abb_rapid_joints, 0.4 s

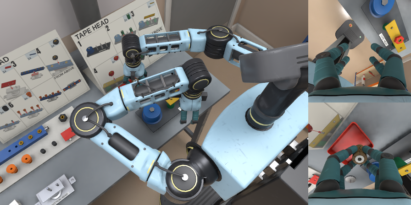R joints 84 -2 -86 57 -98 90 11, 527 46 952, 0 0 -100, -67 -74 0, 9, tips 19 -12 131, 19 13 131, -19 12 131, -19 -12 130. L joints 95 23 -75 134 104 -99 -108, 245 30 1065, 0 -1 -100, 76 -65 0, 50, tips 19 33 131, 19 -33 131, -19 -34 131, -19 33 131. Torso joints 716. Base. Camera 14 370 1816, 39 -32 -87, -64 -77 0
T_ROB_R: MoveAbsJ [83.9,-2.0,-86.1,56.7,-97.6,90.1,10.8], vmax, fine, tool0;
T_ROB_R: g_MoveTo 9.0;
T_ROB_R: Set_thumb [19.4,-12.0,130.5];
T_ROB_R: Set_index [18.6,13.1,130.7];
T_ROB_R: Set_middle [-18.6,12.5,130.6];
T_ROB_R: Set_ring [-18.6,-12.3,130.4];
T_ROB_L: MoveAbsJ [94.6,22.9,-75.3,134.0,104.4,-98.5,-107.7], vmax, fine, tool0;
T_ROB_L: g_MoveTo 49.8;
T_ROB_L: Set_thumb [18.6,32.9,131.1];
T_ROB_L: Set_index [18.6,-33.1,131.1];
T_ROB_L: Set_middle [-18.6,-33.6,130.8];
T_ROB_L: Set_ring [-18.6,33.5,130.8];
Set_torso [716.3];
Set_base [0.0,0.0,0.0];

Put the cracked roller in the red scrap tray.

T_ROB_R: MoveAbsJ [83.9,-1.5,-86.1,57.4,-97.6,90.1,10.9], vmax, fine, tool0;
T_ROB_R: g_MoveTo 0.0;
T_ROB_R: Set_thumb [18.5,-6.7,128.5];
T_ROB_R: Set_index [18.6,3.7,126.7];
T_ROB_R: Set_middle [-18.6,3.0,127.3];
T_ROB_R: Set_ring [-18.6,-3.9,127.3];
T_ROB_L: MoveAbsJ [94.6,22.5,-75.4,133.9,104.3,-98.4,-107.4], vmax, fine, tool0;
T_ROB_L: g_MoveTo 49.5;
T_ROB_L: Set_thumb [18.7,32.8,131.1];
T_ROB_L: Set_index [18.6,-32.8,131.1];
T_ROB_L: Set_middle [-18.6,-33.4,130.8];
T_ROB_L: Set_ring [-18.6,33.9,130.9];
